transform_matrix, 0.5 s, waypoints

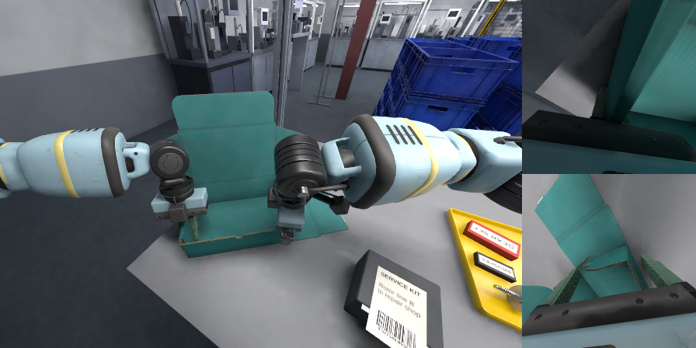R 475 -62 73, 27 -4 -96, -95 12 -27, 110. L 456 180 20, -27 -4 -96, 16 -99 0, 9. Base. Head 0 41. Camera 221 0 432, 75 0 -66, 0 -100 0
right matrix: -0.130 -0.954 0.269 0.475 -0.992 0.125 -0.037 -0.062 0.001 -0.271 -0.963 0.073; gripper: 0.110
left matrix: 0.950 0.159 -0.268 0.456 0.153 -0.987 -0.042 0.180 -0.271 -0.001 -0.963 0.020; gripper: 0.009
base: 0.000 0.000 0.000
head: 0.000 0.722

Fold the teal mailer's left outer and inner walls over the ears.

right matrix: 0.457 -0.870 0.185 0.482 -0.888 -0.459 0.030 -0.129 0.058 -0.178 -0.982 0.130; gripper: 0.052
left matrix: 0.920 0.156 -0.358 0.451 0.147 -0.988 -0.053 0.179 -0.362 -0.004 -0.932 0.006; gripper: 0.000
